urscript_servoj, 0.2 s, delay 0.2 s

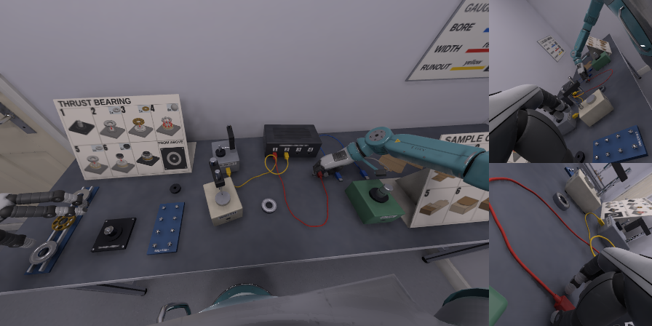R joints 70 66 -88 76 -51 52 82, 480 -378 17, 18 1 -98, 15 99 4, 16, tips 15 26 125, 16 71 126, 7 44 74. L joints -2 47 41 122 112 -98 -45, 311 338 219, 12 -32 -94, -32 88 -34, 96, tips 15 12 123, 21 -106 124, 4 -106 125. Torso joints 336. Base. Camera 135 -12 539, 65 -10 -75, -16 -99 0
servoj([1.2272, 1.1582, -1.5437, 1.3306, -0.8818, 0.9061, 1.4320]) # right
rq_move(211) # right
set_thumb([0.015, 0.026, 0.125]) # right
set_index([0.016, 0.071, 0.126]) # right
set_middle([0.007, 0.044, 0.074]) # right
servoj([-0.0414, 0.8211, 0.7156, 2.1234, 1.9542, -1.7180, -0.7909]) # left
rq_move(0) # left
set_thumb([0.015, 0.012, 0.123]) # left
set_index([0.021, -0.106, 0.124]) # left
set_middle([0.004, -0.106, 0.125]) # left
set_torso([0.336])
set_base([0.000, 0.000, 0.0000])

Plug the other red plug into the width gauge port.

rq_move(240) # right
set_thumb([0.015, 0.033, 0.125]) # right
set_index([0.016, 0.063, 0.126]) # right
set_middle([0.006, 0.043, 0.074]) # right
